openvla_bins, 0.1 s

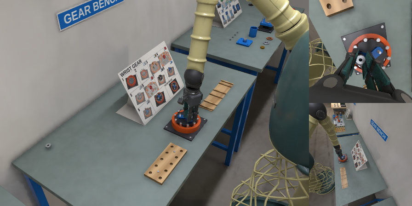R 175 61 1417, 1 78 63, -38 -57 72, 22. Base. Camera 1019, -1 -78 -62

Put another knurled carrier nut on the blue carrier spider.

128 128 128 128 128 128 36 128 128 128
